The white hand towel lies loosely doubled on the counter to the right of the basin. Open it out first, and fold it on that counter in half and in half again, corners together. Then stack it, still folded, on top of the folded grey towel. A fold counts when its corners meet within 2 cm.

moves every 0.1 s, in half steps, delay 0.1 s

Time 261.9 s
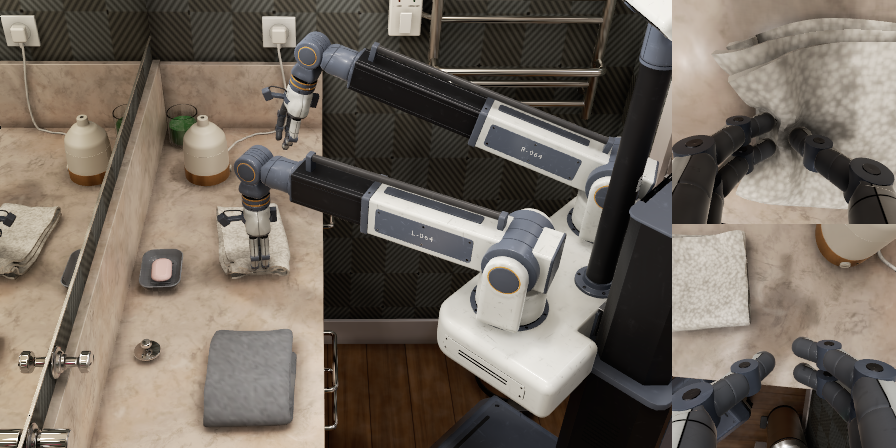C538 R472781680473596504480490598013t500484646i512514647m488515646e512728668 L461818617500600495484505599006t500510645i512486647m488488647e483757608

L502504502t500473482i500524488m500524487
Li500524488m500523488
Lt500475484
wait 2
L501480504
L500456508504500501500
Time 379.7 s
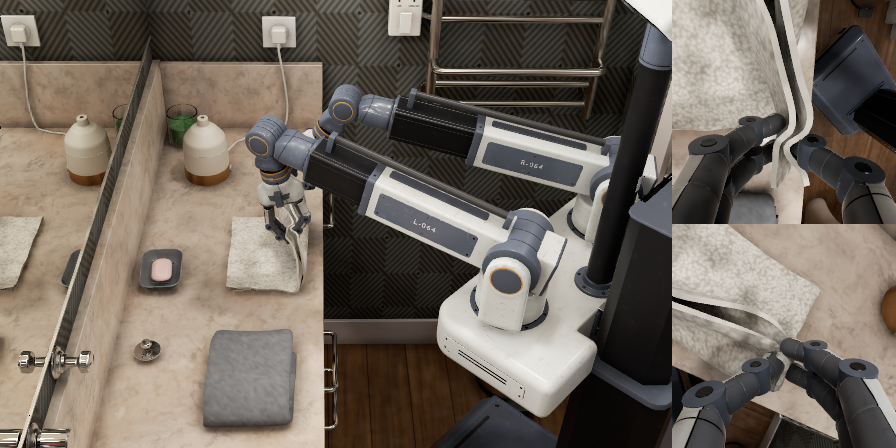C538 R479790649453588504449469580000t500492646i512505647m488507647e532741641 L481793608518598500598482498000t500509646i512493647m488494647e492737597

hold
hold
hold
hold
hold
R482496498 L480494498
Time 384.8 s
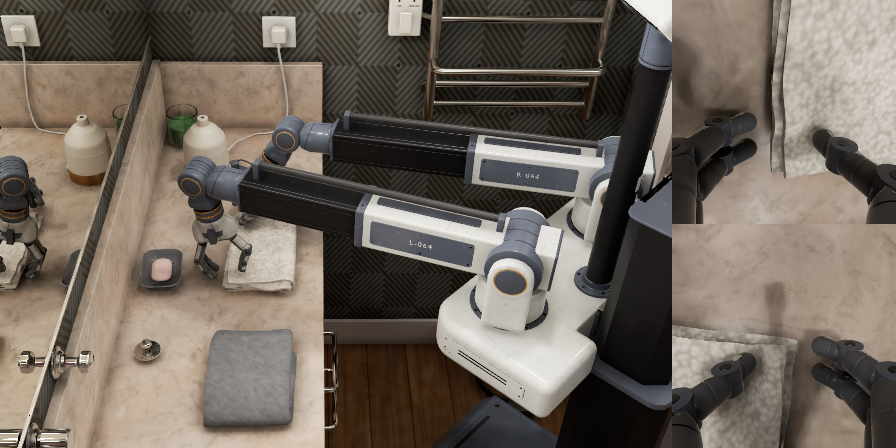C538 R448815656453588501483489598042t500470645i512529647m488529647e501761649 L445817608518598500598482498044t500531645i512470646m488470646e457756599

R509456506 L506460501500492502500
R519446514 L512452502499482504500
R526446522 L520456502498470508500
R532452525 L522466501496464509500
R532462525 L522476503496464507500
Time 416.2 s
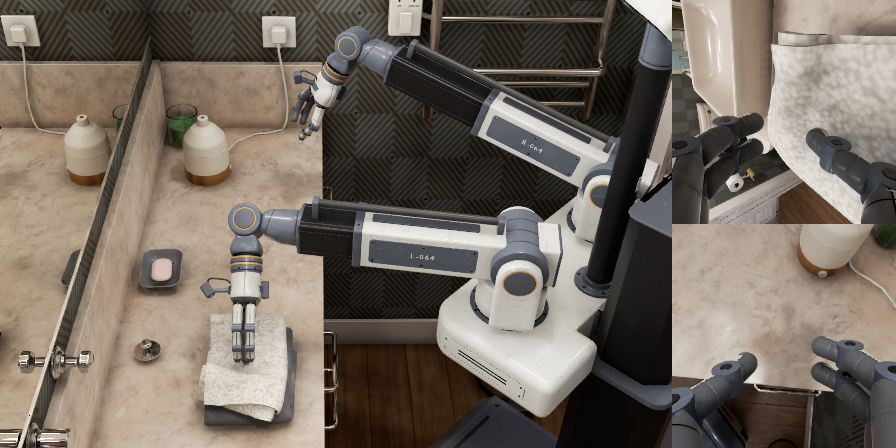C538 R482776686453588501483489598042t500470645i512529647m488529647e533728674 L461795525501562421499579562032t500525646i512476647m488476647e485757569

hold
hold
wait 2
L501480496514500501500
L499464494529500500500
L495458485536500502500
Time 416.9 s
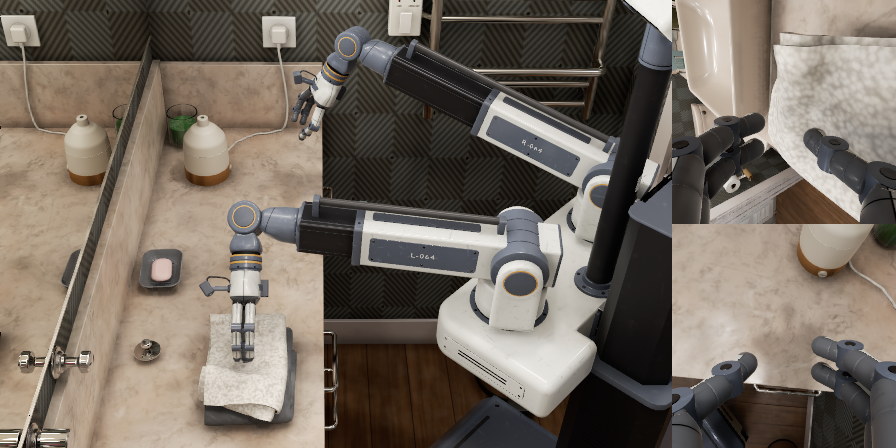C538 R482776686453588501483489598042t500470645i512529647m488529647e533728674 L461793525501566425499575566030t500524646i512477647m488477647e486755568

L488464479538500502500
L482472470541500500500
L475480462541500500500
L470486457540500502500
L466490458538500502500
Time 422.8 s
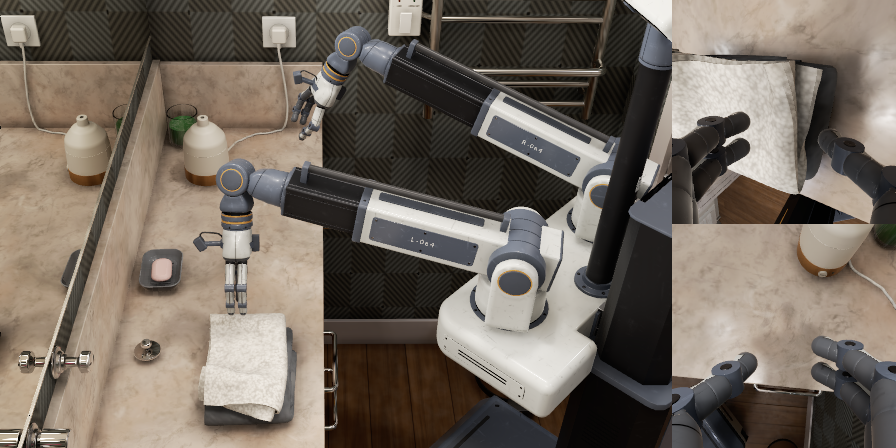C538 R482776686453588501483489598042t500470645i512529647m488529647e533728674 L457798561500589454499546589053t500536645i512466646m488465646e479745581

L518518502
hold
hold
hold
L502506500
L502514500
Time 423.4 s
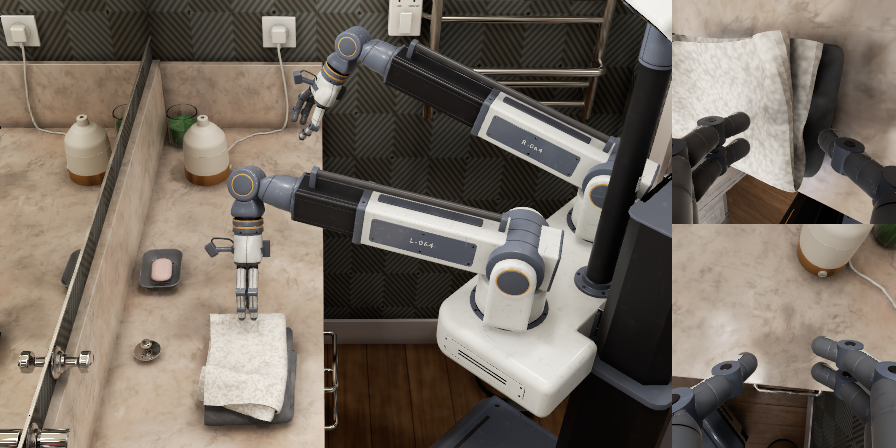C538 R482776686453588501483489598042t500470645i512529647m488529647e533728674 L460801562501587450499550587053t500536645i512466646m488465646e484750584

L502520502
L502520502
L502518502
L502516502
hold
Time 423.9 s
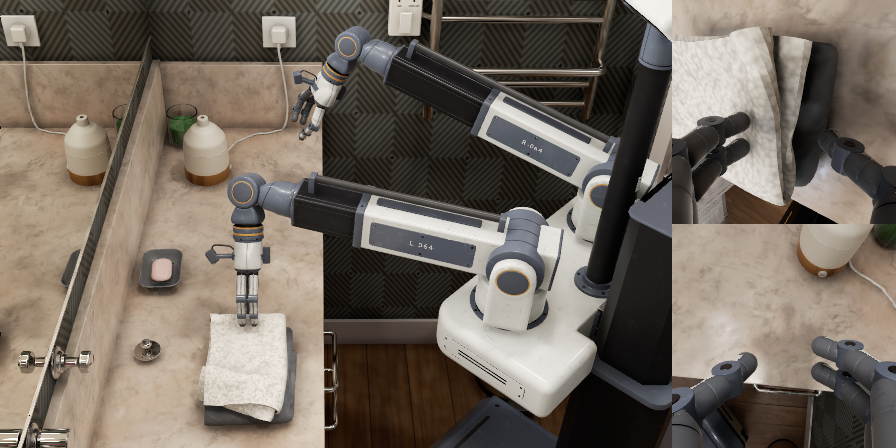C538 R482776686453588501483489598042t500470645i512529647m488529647e533728674 L460807562501587450499550587053t500536645i512466646m488465646e484755585

L502502500
hold
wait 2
L502498502496500501500t500496500i500504500m500504500
L503500505492500500500t500488500i500512500m500512500
L502500509488500499500
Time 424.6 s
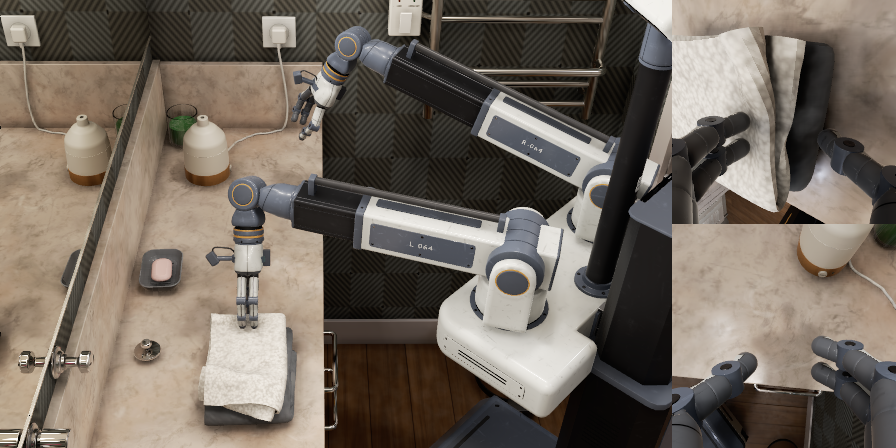C538 R482776686453588501483489598042t500470645i512529647m488529647e533728674 L460808563500586449499551586051t500534645i512467646m488466646e484756585

L502500511486500499500t500498500i500502500m500502500
L500498510485500501500t500493499i500506499m500506499
L500498508485500501500t500492498i500507498m500507498
L502498509486500499500t500491498i500509498m500509498
L502498509486500499500t500493498i500508498m500508498
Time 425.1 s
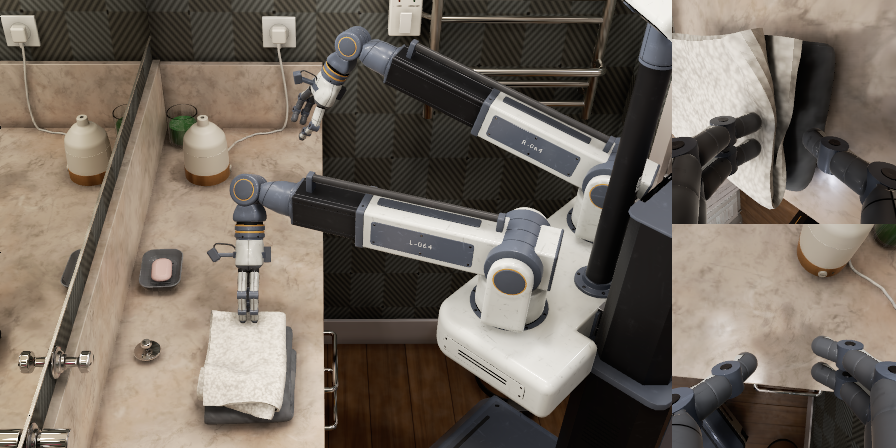C538 R482776686453588501483489598042t500470645i512529647m488529647e533728674 L460808565501578437499563578027t500521644i512477646m488476646e483760594

L502498509486500499500t500497499i500505499m500505499
L503498507486500499500t500499500i500503500m500503500
L501498504492500500500t500500501i500503500m500503500
Lt500506503i500498502m500498502
hold
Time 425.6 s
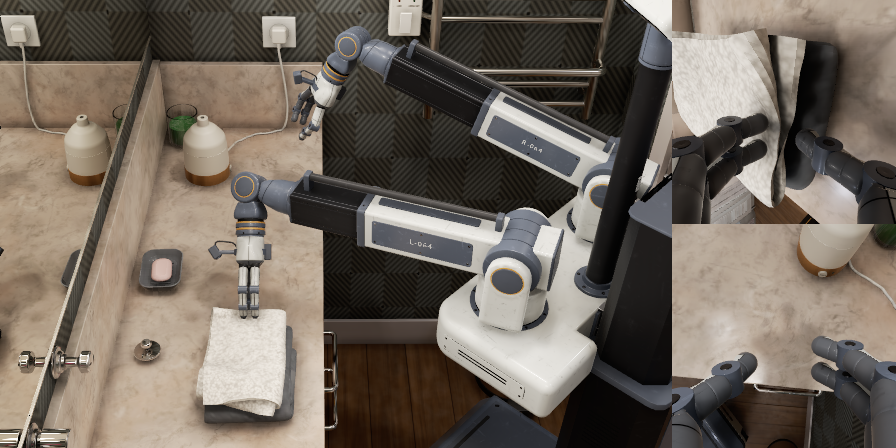C538 R482776686453588501483489598042t500470645i512529647m488529647e533728674 L460808566501572431499569572022t500518644i512480646m488479646e482763598

Lt500507502i500497501
Lt500503501
hold
Lt500499500
hold
L502500498
hold
Lm500501500
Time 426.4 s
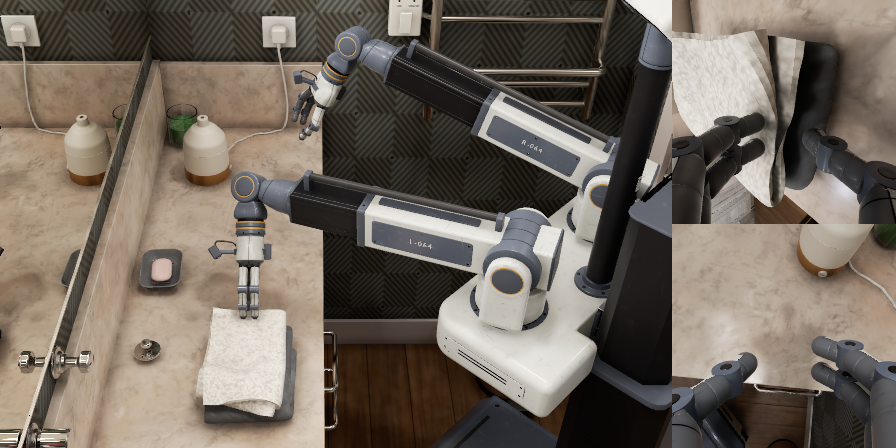C538 R482776687453588501483489598042t500470645i512529647m488529647e533728674 L460808566501572431499569572029t500523646i512477647m488477647e483763598

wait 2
L501500496t500494500i500505500m500506500
L501500494498500500500
L501500494494500501500i500506500
L503500496490500500500t500495498i500504498m500505498
L503500496486500499500t500489496i500509497m500511496
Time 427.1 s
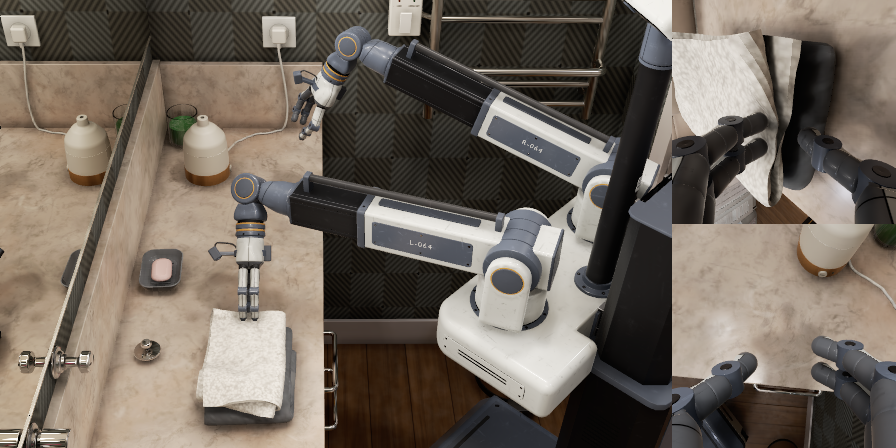C538 R482776687453588501483489598042t500470645i512529647m488529647e533728674 L460808566501569428499572569022t500519646i512480647m488480648e482764599

L501500496486500499500t500484493i500513495m500515494
L501500496490500500500t500488496i500509498m500511497
L502498498t500496499i500505499m500505499
Lt500510504i500498502m500497502
Lt500511504i500498502
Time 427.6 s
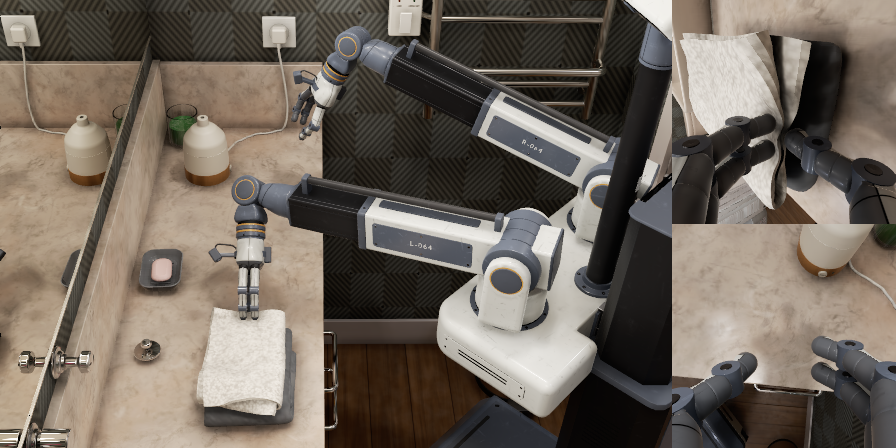C538 R482776687453588501483489598042t500470645i512529647m488529647e533728674 L460808565501564423499577564008t500510643i512485646m488485646e482767601

Lt500511504i500498501
Lt500509503i500499501
hold
Lt500507502
Lt500499500i500501500
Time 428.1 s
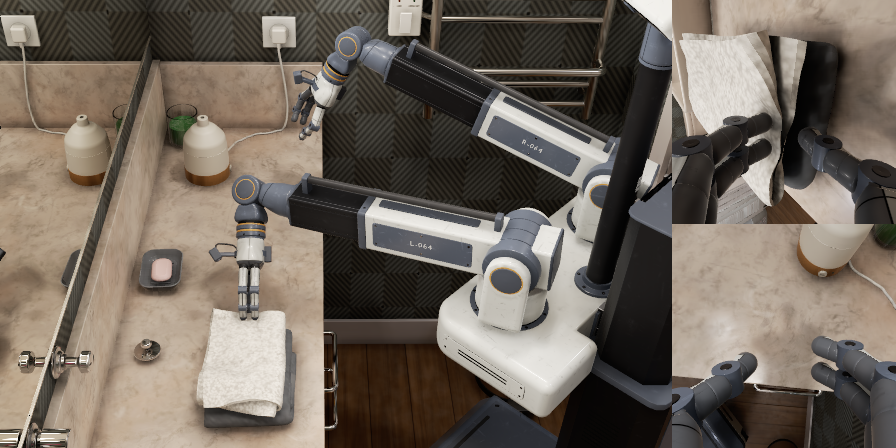C538 R482776687453588501483489598042t500470645i512529647m488529647e533728674 L460808565501564423499577564022t500522647i512483647m488483647e482767601

Lt500496499
Lm500501500
L502486502t500496499i500501499
L501474504t500497499
L501478504i500502499m500502499
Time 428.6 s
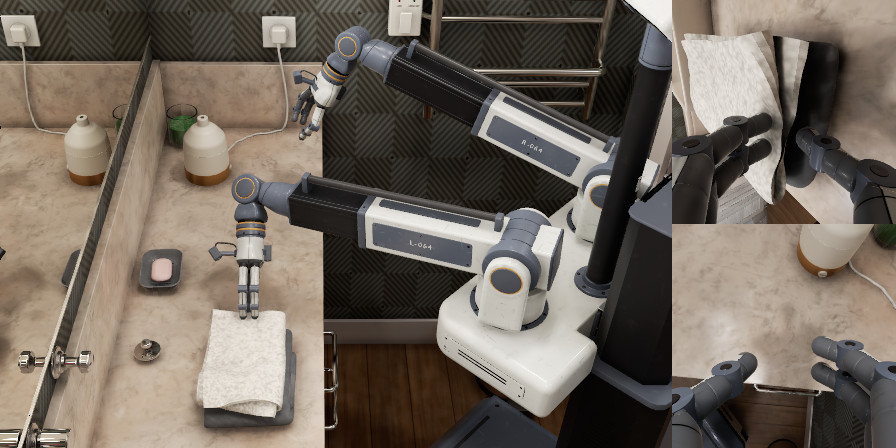C538 R482776686453588501483489598042t500470645i512529647m488529647e533728674 L460807565501564423499577564018t500518646i512483647m488483647e482766601

Lt500500499i500501500
Lm500501500
hold
hold
hold
L502496500
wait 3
L497486495512500501500t500508501i500491500m500491500
L491474492526500501500t500511501i500488500m500488500
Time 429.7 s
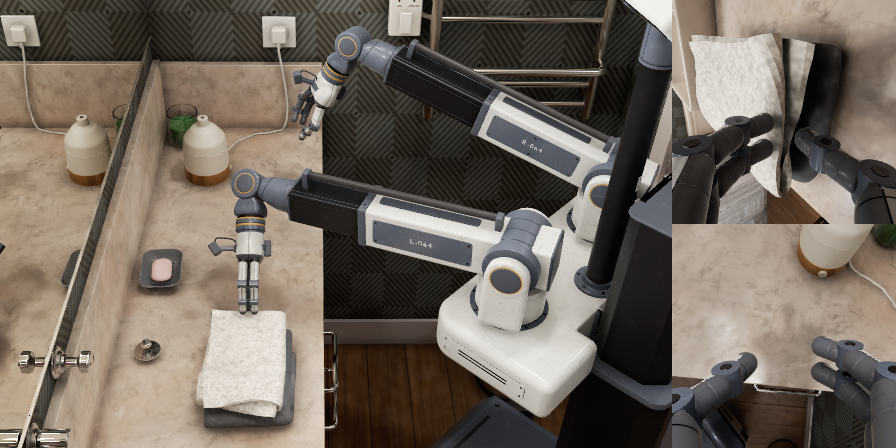C538 R482776687453588501483489598042t500470645i512529647m488529647e533728674 L460805566501565424499576565016t500517645i512484647m488484647e482763601

L486466487535500501500
L484468486536500502500t500506500
L485474485536500502500
L483482484536500502500
L483490482536500502500
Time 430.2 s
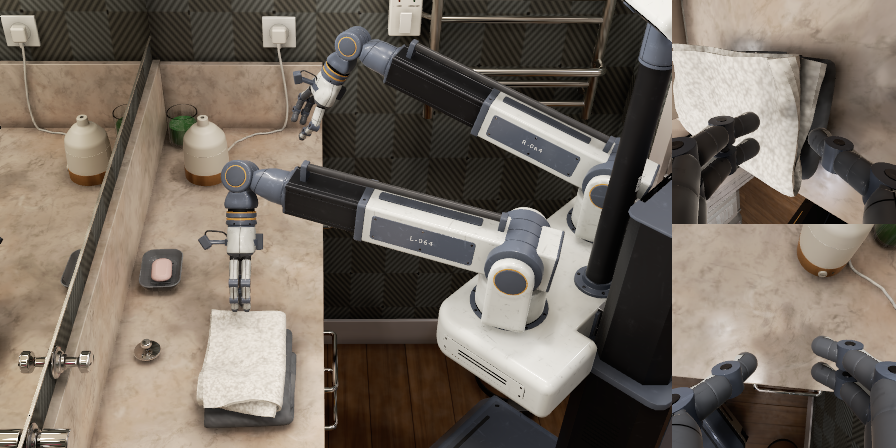C538 R482776687453588501483489598042t500470645i512529647m488529647e533728674 L456799564501585447499553585039t500528646i512473647m488473647e479748586

L483494482536500502500
L485494485532500503500
L488496487524500501500
L493498492514500501500
hold
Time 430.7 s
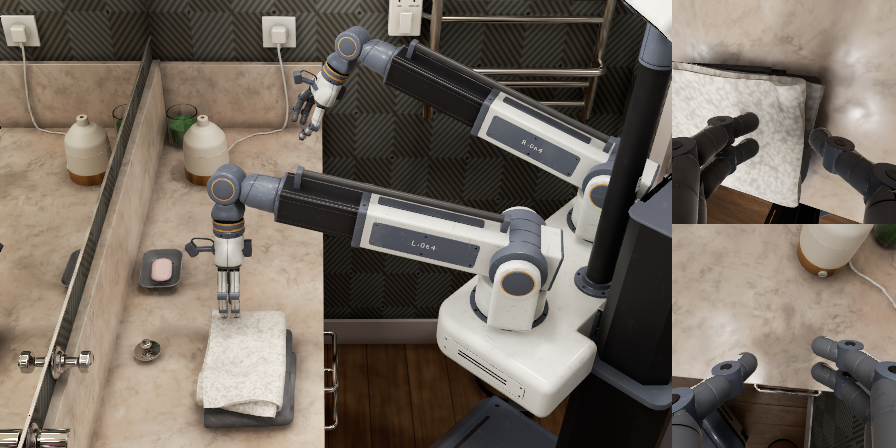C538 R482776686453588501483489598042t500470645i512529647m488529647e533728674 L451798560500596471498529596039t500529646i512473647m488472647e476743573

hold
hold
L515502499502500500500t500507500i500493500m500493500
L525508497
L532512494502500500500
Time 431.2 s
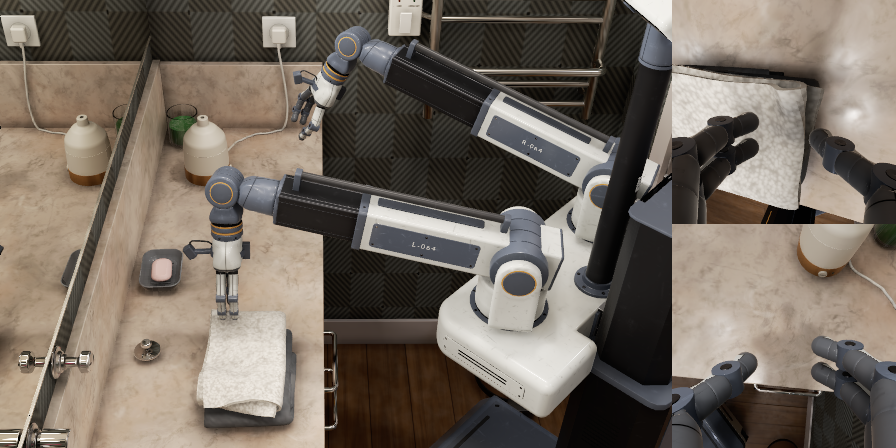C538 R482776686453588501483489598042t500470645i512529647m488529647e533728674 L453799560500596473498527596045t500531646i512470647m488470647e478744572

L530516494502500500500
L526518495504500499500
L519520496
L515518497502500500500
L511516498
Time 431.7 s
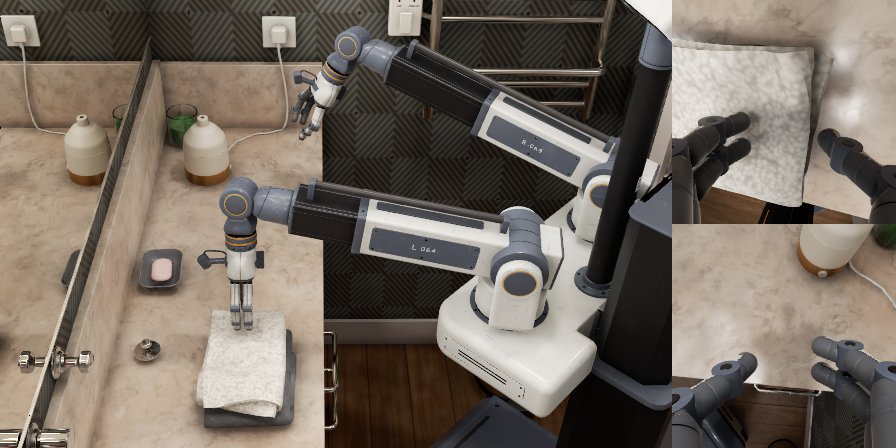C538 R482776686453588501483489598042t500470645i512529647m488529647e533728674 L458804559500597475498525597053t500535646i512466647m488466647e483747570

L506510499
hold
Li500499500
hold
L502498498t500495500i500504500m500505500
L503498496498500500500i500505500
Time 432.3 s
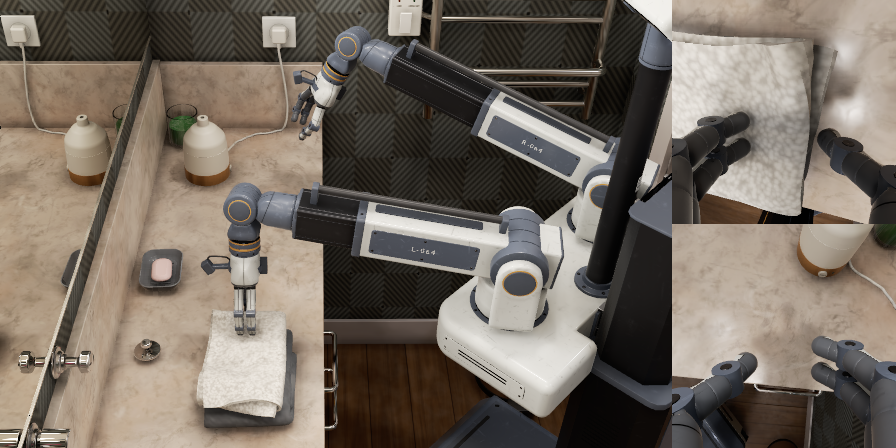C538 R482776686453588501483489598042t500470645i512529647m488529647e533728674 L459806559500597476498524597053t500535646i512465647m488466647e484749570

L503498495496500499500t500495500i500505500m500506500
L503500496494500501500t500495500i500505500m500506500
L503500495494500501500t500494500i500505500m500506500
L503498495494500501500i500505500m500506500
L501498494492500500500t500494500i500505500m500506500
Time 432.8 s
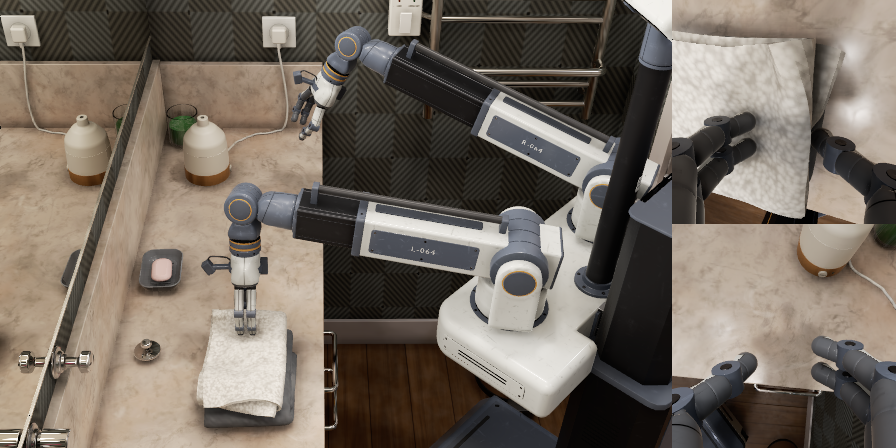C538 R482776686453588501483489598042t500470645i512529647m488529647e533728674 L460806558500596471499529596039t500527646i512471647m488472647e484750571

L501498494490500500500t500494500i500506500m500506500
L501498494490500500500i500506500m500507500
L501500494488500499500t500493499m500507499
L503500496488500499500t500493499i500506499m500508499
L503500496484500499500t500493499i500507499m500508499
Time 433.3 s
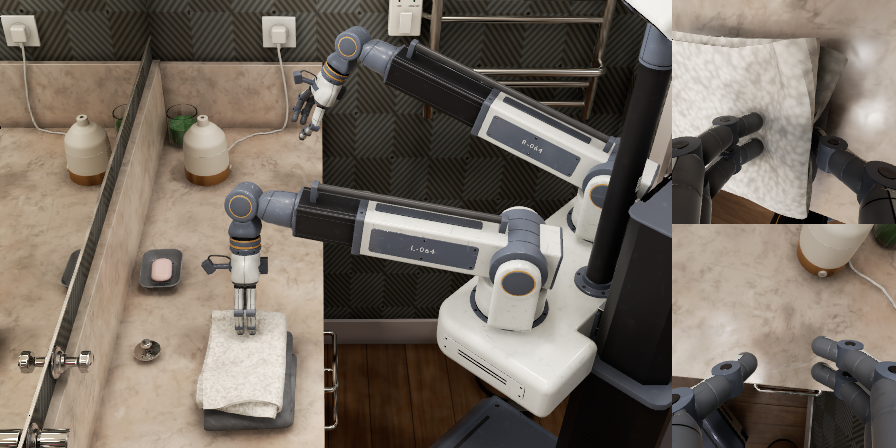C538 R482776686453588501483489598042t500470645i512529647m488529647e533728674 L460806557500593463499537593029t500523646i512477647m488477648e484751575

L503500495482498500500t500494499
L501498496476500499500t500494499i500506499m500507499
L500498498471500500500t500494500i500505500m500507499
L502498502467500499500i500505500m500507499
L502498502469500500500t500495500i500505500m500506499
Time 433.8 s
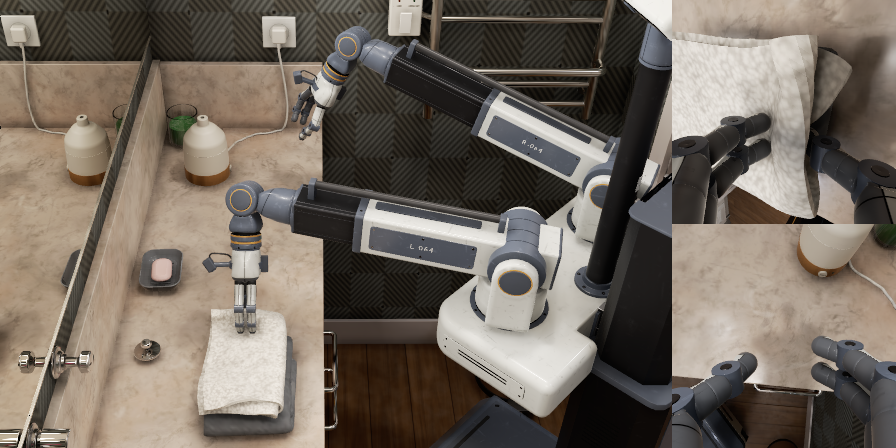C538 R482776686453588501483489598042t500470645i512529647m488529647e533728674 L460806556500585447499553585017t500517646i512482647m488483647e483755581

L502498500480500500500t500494500i500506500m500506500
Lt500494499i500506499m500506499
Lt500493499i500507499m500507499
Lt500493499i500508499m500508499
Lt500498499m500508499
Li500506499m500504499
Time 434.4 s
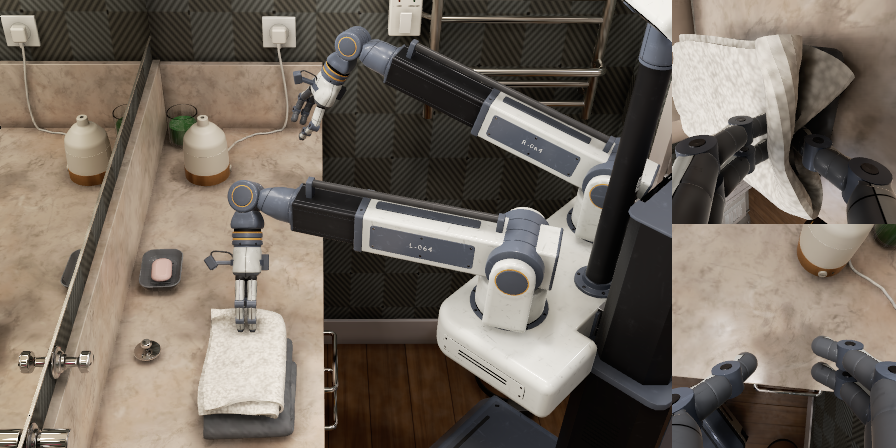C538 R482776686453588501483489598042t500470645i512529647m488529647e533728674 L460806556501576435499565576008t500512647i512487649m488488649e483759587

L502496498502500500500t500485493i500513494m500514494
L502484498506500499500t500472485i500522489m500522488
L503472496508500500500t500465478i500528484m500529484
L501462494512500501500t500467479i500527485
L502460492512500501500m500527485
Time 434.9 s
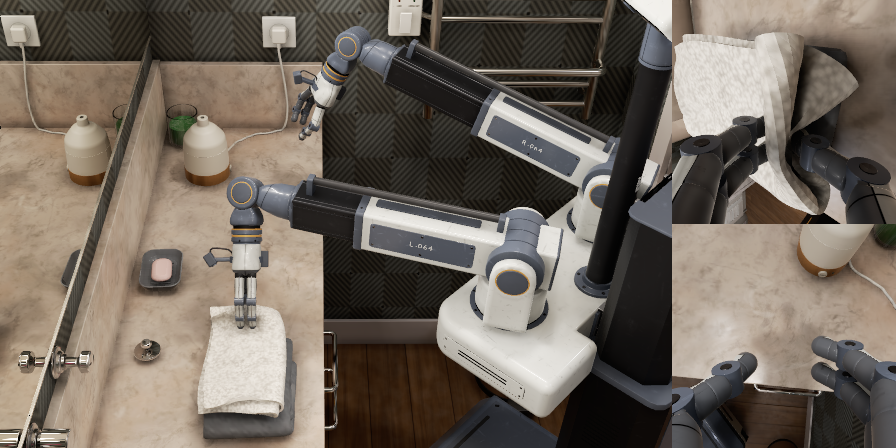C538 R482776686453588501483489598042t500470645i512529647m488529647e533728674 L460801555501580440499560580003t500510645i512490647m488490647e483753584

L502460490514500501500i500526486
L502462490514500501500
L502464492512500501500
L502468492510500500500
L503480495
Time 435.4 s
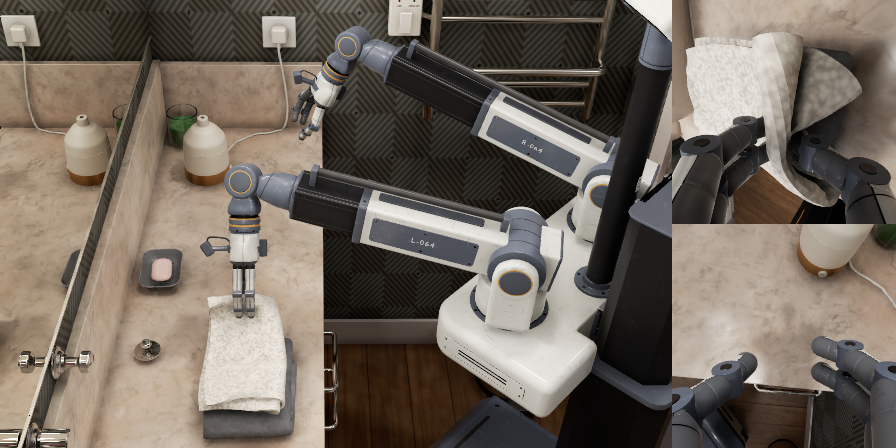C538 R482776686453588501483489598042t500470645i512529647m488529647e533728674 L460793553501586449499551586003t500510645i512490647m488491647e483743578

hold
hold
hold
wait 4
L502508511492500500500
L501520523484500501500
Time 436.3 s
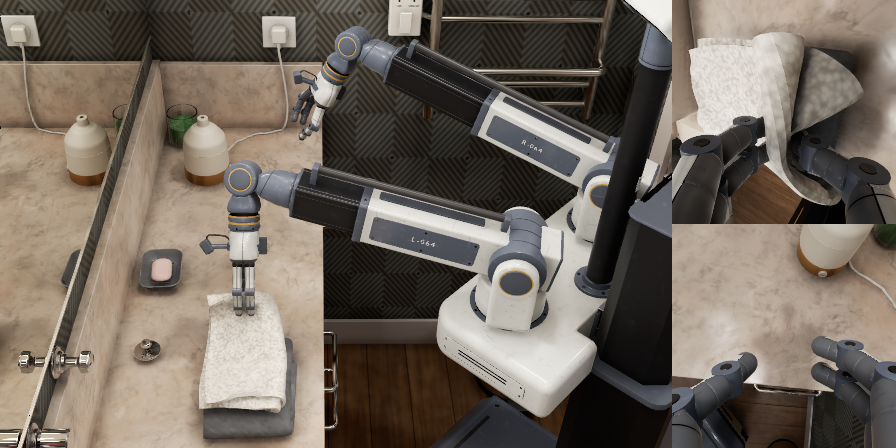C538 R482776686453588501483489598042t500470645i512529647m488529647e533728674 L460793554501586448499552586003t500510645i512490647m488491647e483744579

L502528529480500500500
L502528529478500499500
L502528527478500499500
L501528525478500499500
L502528521478500499500
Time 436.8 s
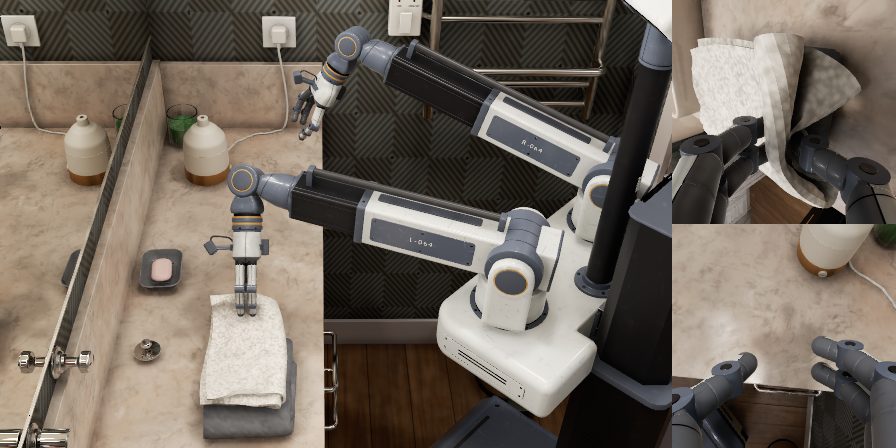C538 R482776686453588501483489598042t500470645i512529647m488529647e533728674 L460800560501575434499566575002t500509645i512490647m488491647e483753590

L502526519478500499500
L503524517480500500500
L501522515482500500500
L502512509
hold
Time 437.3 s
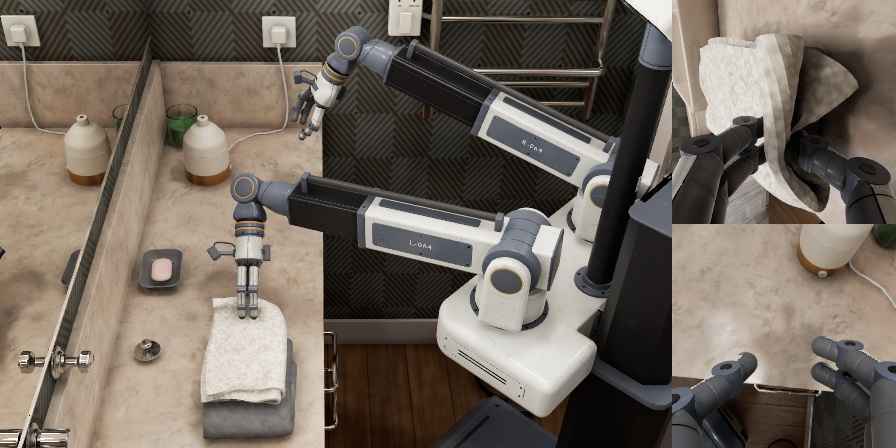C538 R482776686453588501483489598042t500470645i512529647m488529647e533728674 L460807564501562421499579562002t500509645i512490647m488490647e482766600

hold
L502498500
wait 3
L502498502490500500500t500470481m500526486
L501500506482500500500t500480488i500516491m500517491
L501502506482500500500t500501497i500498497m500498497
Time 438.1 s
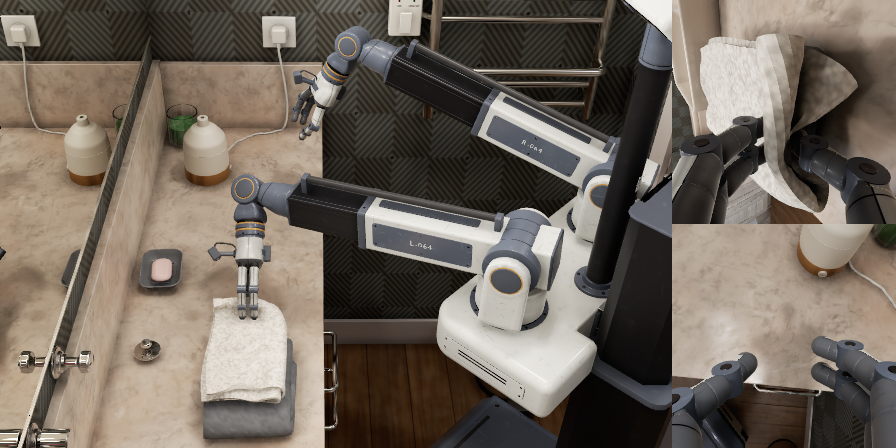C538 R482776686453588501483489598042t500470645i512529647m488529647e533728674 L460807564501558419499581558002t500509645i512490647m488490647e481769604

L502504502t500517500i500485499m500485499
L502504500t500520501i500484500m500483499
L502502500t500519502i500484501m500483500
L502500502t500509501i500493501m500492501
L502500502t500501500i500498500m500498500
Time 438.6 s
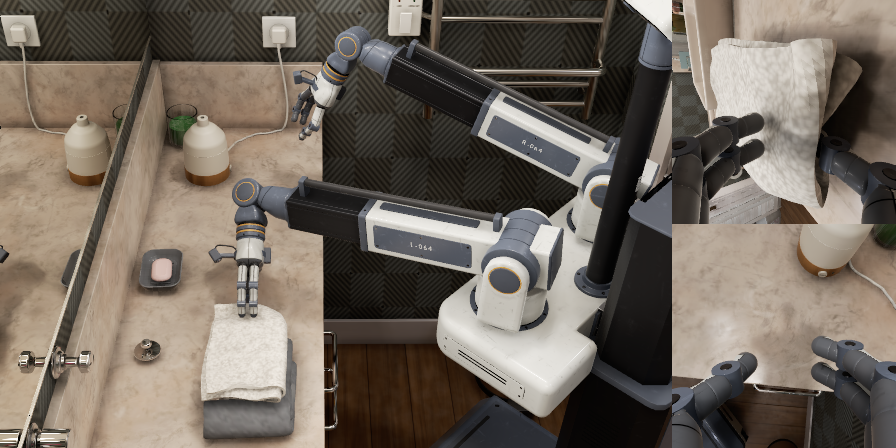C538 R482776686453588501483489598042t500470645i512529647m488529647e533728674 L460808565501553416499585553039t500529645i512473646m488473646e481772605

L502502500t500498500i500501500
L502502500
L502502500m500501500
L502500500502500500500
hold
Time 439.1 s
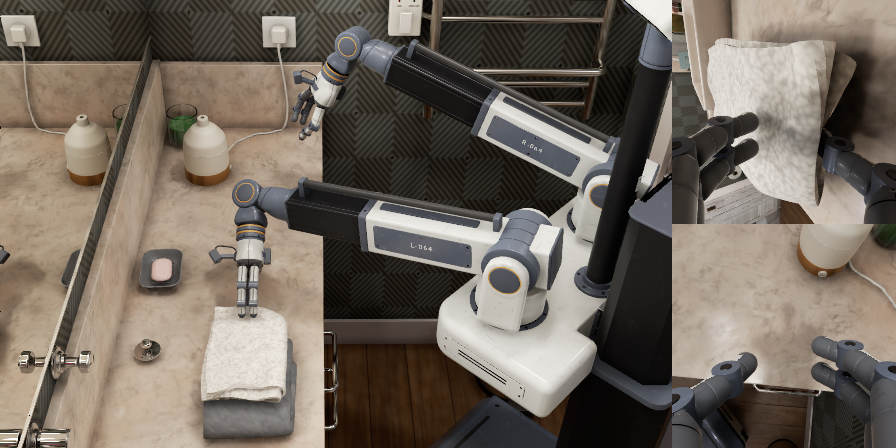C538 R482776687453588501483489598042t500470645i512529647m488529647e533728674 L460809565501554416499584554039t500528645i512473647m488473646e481773605

L502498498
hold
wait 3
L504500501496500499500t500505500i500496500m500495500
L504504499492500500500t500507500i500493500m500493500
L503506496490500500500
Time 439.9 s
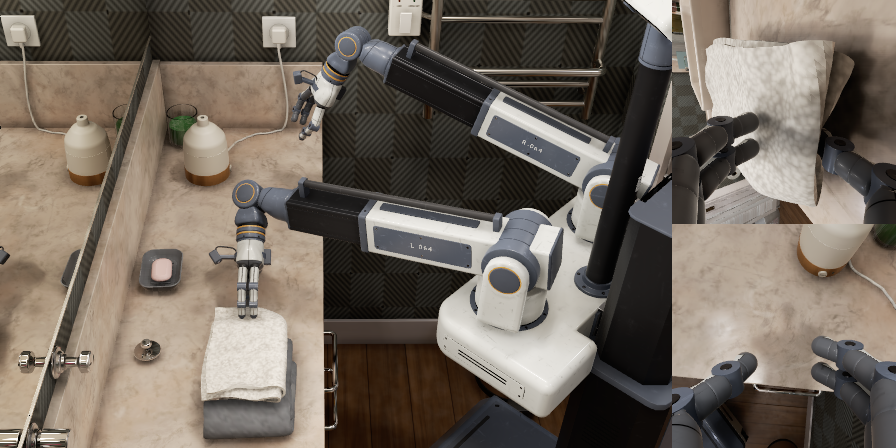C538 R482776686453588501483489598042t500470645i512529647m488529647e533728674 L460810565501553415499585553039t500529645i512472647m488472646e481773606

L504504493492500500500
L502502488494500499500
L504500482496500499500
L502498480
L502494480
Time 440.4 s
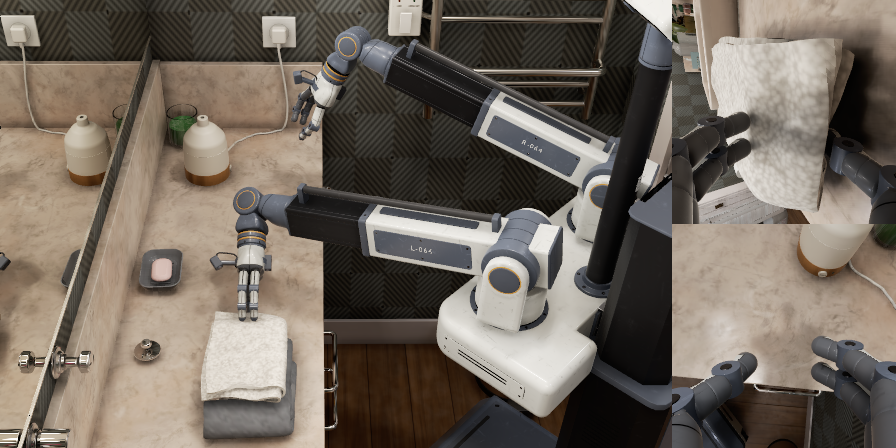C538 R482776687453588501483489598042t500470645i512529647m488529647e533728674 L460811563501548412500588548052t500535645i512466646m488466646e481778604

L503494486
hold
hold
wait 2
L502496500t500495500i500505500m500505500
L502492502
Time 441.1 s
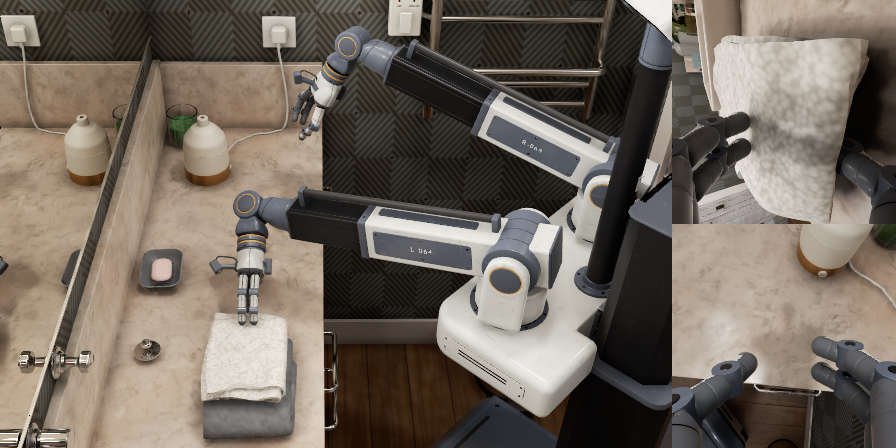C538 R482776687453588501483489598042t500470645i512529647m488529647e533728674 L460811560501548412500588548051t500534645i512467646m488467646e482777603

L502490502
L502490502t500495500i500505500m500504500
L502492502t500495500i500505500m500504500
L501492504t500495500i500505500m500504500
L501492504t500495500i500505500m500504500
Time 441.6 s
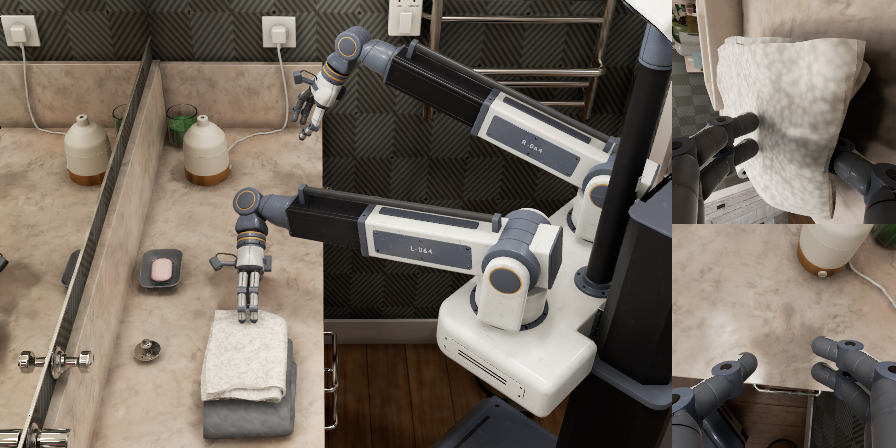C538 R482776686453588501483489598042t500470645i512529647m488529647e533728674 L460809561501548412500588548038t500528645i512473647m488473646e481776604

L502490502t500495500i500505500m500504500
L502490502t500495500i500505500m500504500
L502490502t500495500i500505500m500504500
L503492505t500495500i500505500m500504500
L503492505t500495500i500505500m500504500
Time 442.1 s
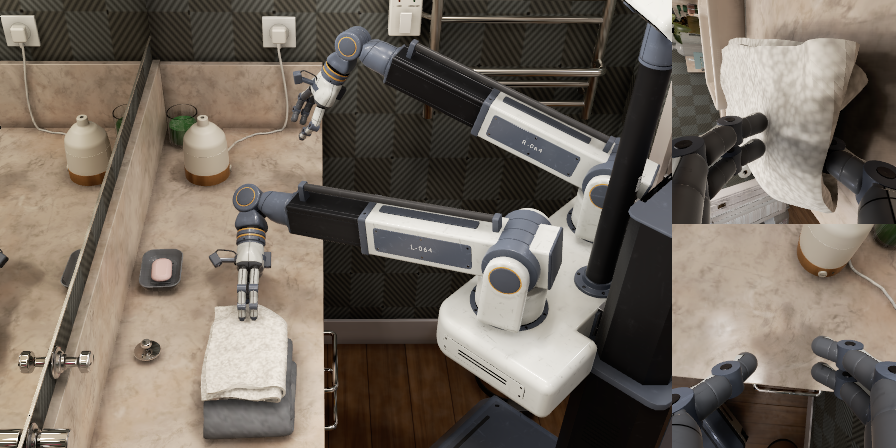C538 R482776686453588501483489598042t500470645i512529647m488529647e533728674 L460808562501548412500588548025t500521646i512480647m488478646e481775604

L501492504t500495500i500505500m500504500
L502490502498500500500t500495500i500505500m500504500
L502490502t500494500i500506500m500505500
L503492505496500501500t500494499i500506499m500505500
L503492505496500501500t500494499i500507499m500505500
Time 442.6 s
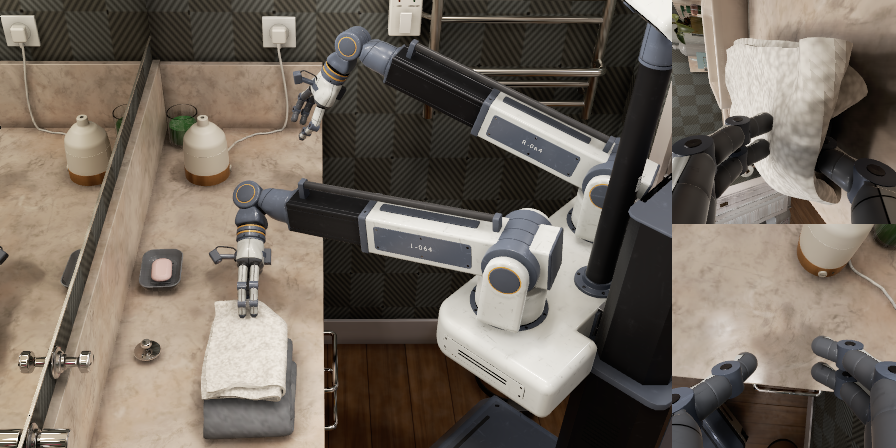C538 R482776686453588501483489598042t500470645i512529647m488529647e533728674 L460806563501546411499589546014t500515646i512485648m488483647e481774606

L501494504496500501500t500493499i500507499m500506500
L502494502t500498499i500507499m500506499
L502496500i500508499m500507499
Li500504499m500508499
hold
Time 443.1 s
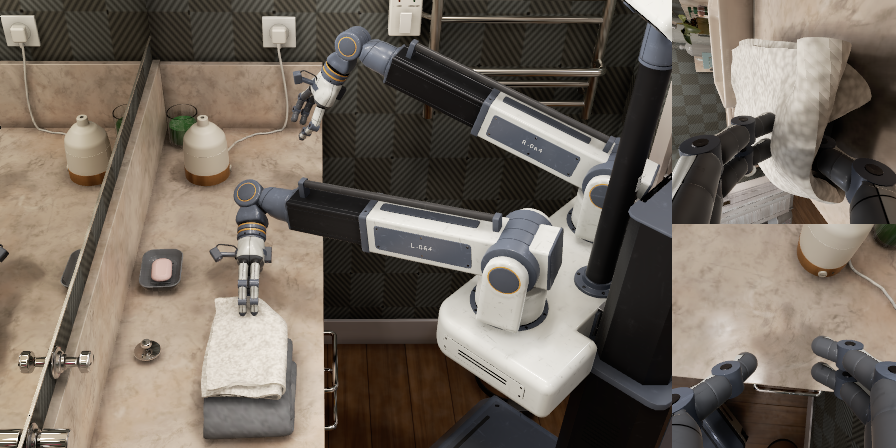C538 R482776686453588501483489598042t500470645i512529647m488529647e533728674 L460805564501544410499590544012t500516647i512488648m488487648e481774607

Lt500497499i500502498m500507499
Lm500508499
L502494498502500498500m500509499
L502474492512500501500m500509498
L503452484524500501500t500491497i500506498m500508497
L505432477535500501500t500478490i500516493m500517491
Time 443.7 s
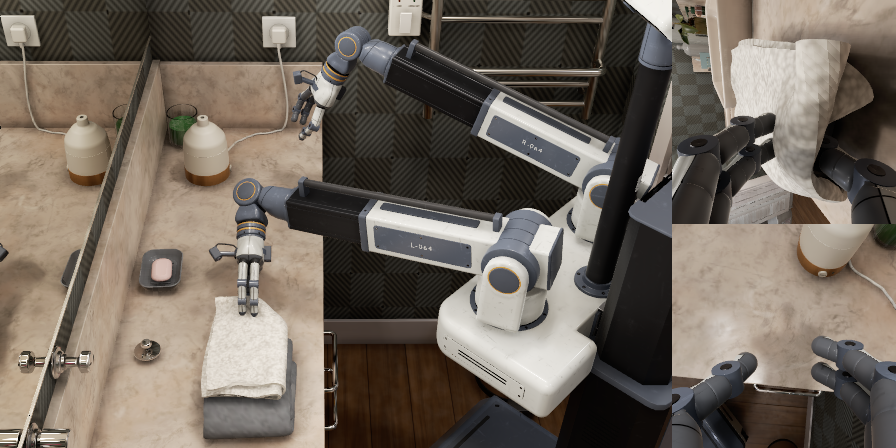C538 R482776687453588501483489598042t500470645i512529647m488529647e533728674 L460802563501549413499587549011t500518647i512488647m488492649e482767604

L504424470538500502500t500468482i500524488m500525485
L502422460536500502500t500465479i500525486m500528483
L504422452533500501500m500527485
L503424447529500500500i500523488m500526485
L503426446526500501500
